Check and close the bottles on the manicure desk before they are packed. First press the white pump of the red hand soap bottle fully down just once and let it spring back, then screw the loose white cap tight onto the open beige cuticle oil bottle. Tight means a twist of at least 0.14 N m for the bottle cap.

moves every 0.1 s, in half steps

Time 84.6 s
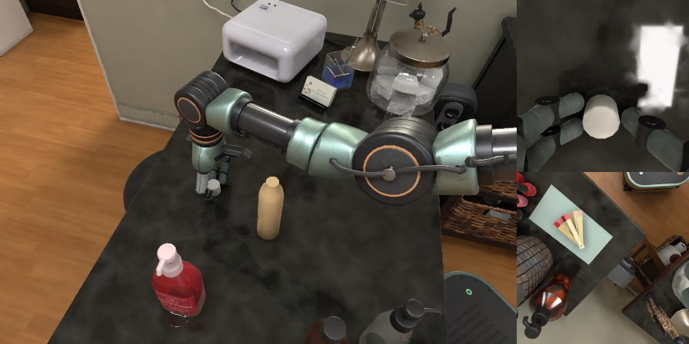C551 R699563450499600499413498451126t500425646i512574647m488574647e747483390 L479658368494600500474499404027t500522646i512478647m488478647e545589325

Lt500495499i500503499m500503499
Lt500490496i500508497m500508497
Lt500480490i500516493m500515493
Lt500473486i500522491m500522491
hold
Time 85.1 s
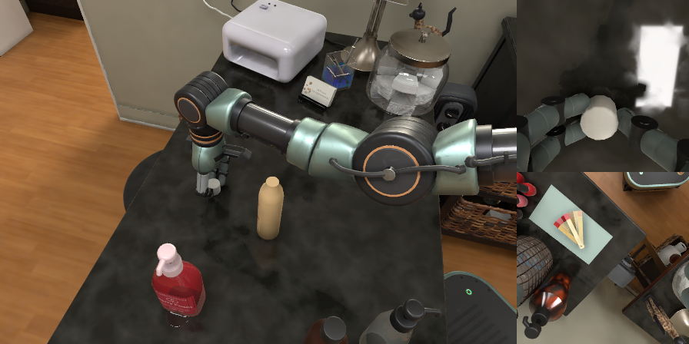C551 R699564450499600499413498451126t500425646i512574647m488574647e747483390 L479658368494600500474499404018t500517644i512482646m488482646e545589325

L504486498
L504462495
L510436490500504500500
L521412484500510500500
L531400477500512500500
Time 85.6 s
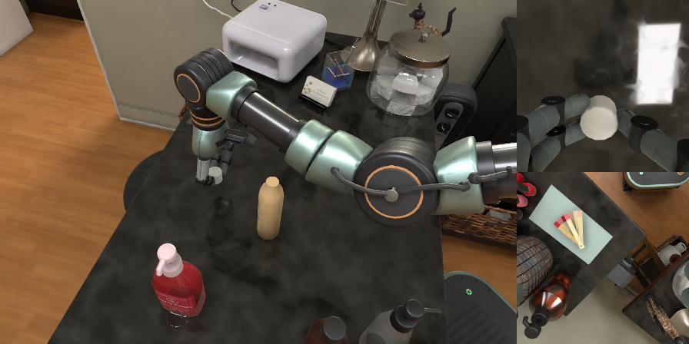C551 R699563450499600499413498451126t500425646i512574647m488574647e747483390 L481644366493600501469499405018t500517644i512482646m488482646e545592319

L538388473500514500500
L542388469502516499500
L543388461510516502500
L545396456513514502500
L555400450508516502500
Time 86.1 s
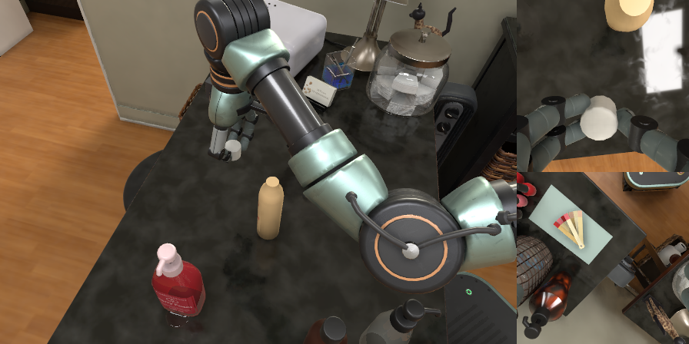C551 R699564450499600499413498451126t500425646i512574647m488574647e747483390 L492615356491599507456503410018t500517644i512482646m488482646e540589297

L564420450501514497500
L567458451493512495500
L560492455487510493500
L539516468
L517524482498502496500
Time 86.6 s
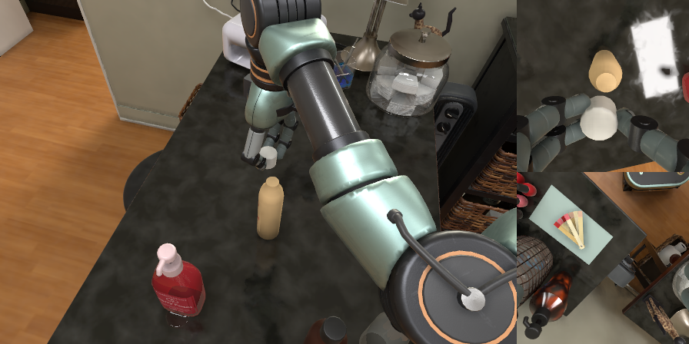C551 R699564450499600499413498451126t500425646i512574647m488574647e747483390 L506610346493600502448498414018t500517644i512482646m488482646e538576277

L507516492
hold
hold
L508502494
L511510487
